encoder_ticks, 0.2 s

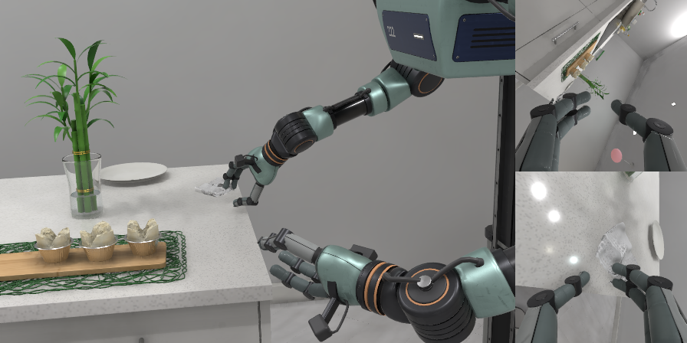R joints -35 39 112 -17 -54 100, 371 -497 951, 55 -49 -67, 24 -68 69, 31, tips 0 -25 145, 12 23 146, -12 24 146. L joints -36 41 104 -27 47 -89, 372 237 1077, 63 -78 0, 47 38 80, 28, tips 0 23 146, 12 -23 146, -12 -22 147. Torso joints 897. Camera 485 1097 1415, -10 -96 -25, -99 12 -4
1652,2487,3322,1852,1437,3184,31,0,-25,145,12,23,146,-12,24,146,1634,2518,3228,1738,2585,1031,28,0,23,146,12,-23,146,-12,-22,147,897

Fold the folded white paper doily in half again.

1653,2535,3324,1935,1435,3146,31,0,-24,145,12,23,146,-12,24,146,1633,2518,3230,1737,2582,1032,28,0,23,146,12,-22,146,-12,-23,147,897
